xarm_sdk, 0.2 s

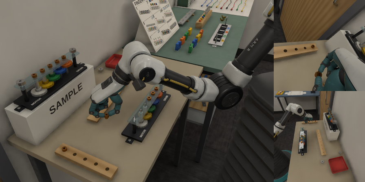R 542 -254 103, 0 0 -100, 100 -5 0, 3, tips 17 33 107, 18 58 108, 6 45 63, -10 43 56, -22 42 51. Base. Camera 605 302 608, -23 -77 -59, -96 28 0
arm.set_servo_cartesian([542.0, -253.8, 102.6, 179.8, 0.2, 87.4])
arm.set_gripper_position(31)
arm.move_thumb(17.2, 33.0, 106.6)
arm.move_index(18.2, 58.3, 108.2)
arm.move_middle(6.3, 44.7, 63.0)
arm.move_ring(-9.7, 42.6, 55.9)
arm.move_little(-21.8, 42.1, 50.6)
base.move(0.0, 0.0, 0.0)

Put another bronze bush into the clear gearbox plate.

arm.set_servo_cartesian([493.3, -273.5, 101.9, 180.4, 0.1, 86.9])
arm.set_gripper_position(0)
arm.move_thumb(17.4, 36.4, 105.1)
arm.move_index(18.9, 53.1, 105.9)
arm.move_middle(6.3, 44.7, 62.9)
arm.move_ring(-9.8, 42.8, 55.8)
arm.move_little(-21.5, 42.1, 50.5)
